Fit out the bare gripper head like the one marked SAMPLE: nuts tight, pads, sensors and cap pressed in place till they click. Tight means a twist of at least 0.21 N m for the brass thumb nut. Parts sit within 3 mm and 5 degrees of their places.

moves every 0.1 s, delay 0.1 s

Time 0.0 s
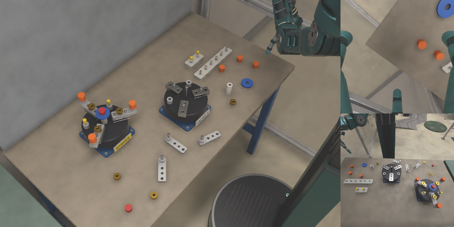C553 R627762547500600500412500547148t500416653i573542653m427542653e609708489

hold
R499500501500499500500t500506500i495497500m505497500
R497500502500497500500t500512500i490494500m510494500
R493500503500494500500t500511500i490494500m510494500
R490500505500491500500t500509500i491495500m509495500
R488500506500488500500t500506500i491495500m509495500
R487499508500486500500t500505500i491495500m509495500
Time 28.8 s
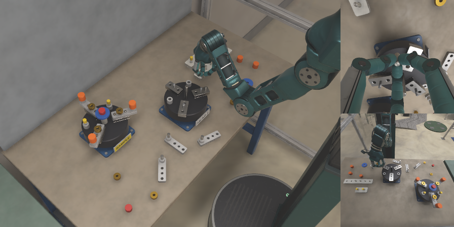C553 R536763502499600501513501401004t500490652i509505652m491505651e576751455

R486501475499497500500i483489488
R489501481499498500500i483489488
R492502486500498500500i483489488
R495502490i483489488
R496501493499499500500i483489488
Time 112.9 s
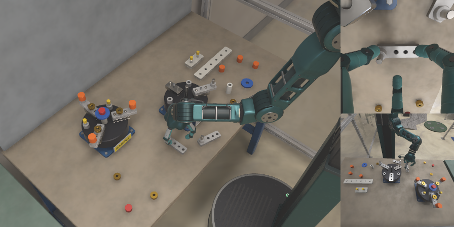C553 R510787441500600499534499406065t500460652i536521652m465520652e582722427

hold
R500501500
hold
hold
R501503500
R500506500
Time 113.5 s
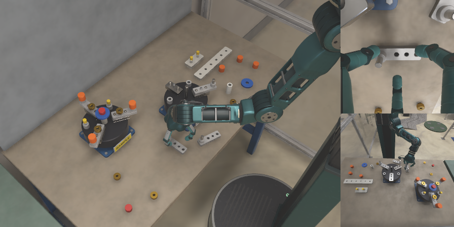C553 R510790442500600499534499406065t500460652i536521652m465520652e581722427

R500509501
R499510501
R500513501500501500500
R500513500
R499513500
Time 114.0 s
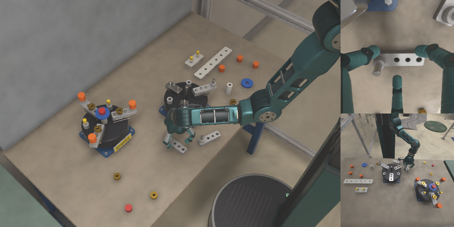C553 R510795442500600499533499406065t500460652i536521652m465520652e580721427

R499512500
R499510500
R500507500
R500504500
hold
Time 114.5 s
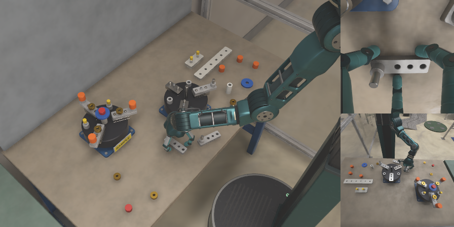C553 R510800442500600499533499406065t500460652i536521652m465520652e578721427

hold
Rt500502500i498499500m502499500
Rt500505500i496498500m504498500
hold
Rt500505500i496498500m504498500
Rt500505500i496498500m504498500
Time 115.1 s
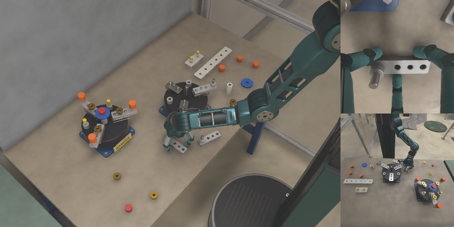C553 R509800442500600499533499406057t500464652i533519652m468519652e578721427

Ri496498500m504498500
Rt500505500i496498500m504498500
Rt500505500i496498500m504498500
R500497500i497498500m504498500
R500493500t500505500i497498500m504498500
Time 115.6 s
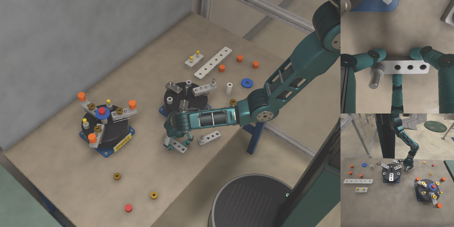C553 R509800442500600499533499406044t500471652i527516652m473516652e578721427

R500489500t500505500i497498500m499500500
R501486500t500499500i496498500
R501484500
R500484501i496498500
R499487501i496498500
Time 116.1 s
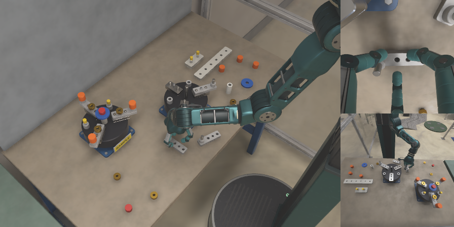C553 R510794442500600499533499406040t500472652i523513652m473516652e580721427

R499491501
R500495500i496498500
Ri496498500
Ri496498500
Ri496498500
